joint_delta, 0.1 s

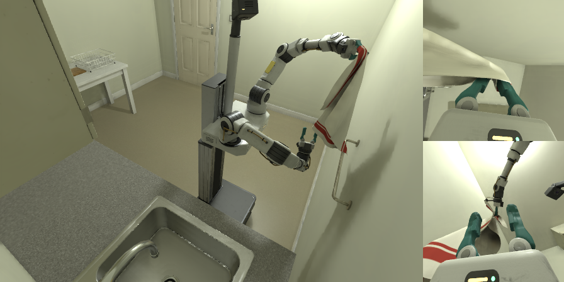R joints 20 88 49 93 -105 -105 24, 412 56 1153, -11 47 88, -97 -23 0, 45. L joints 78 38 121 87 22 28 -142, 469 16 1577, 53 -85 7, -4 6 100, 2. Torso joints 755. Camera 415 -995 1837, -38 66 -65, 85 52 3

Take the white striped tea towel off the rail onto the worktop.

R522502545524489548504501 L499498499497500502501498 T499
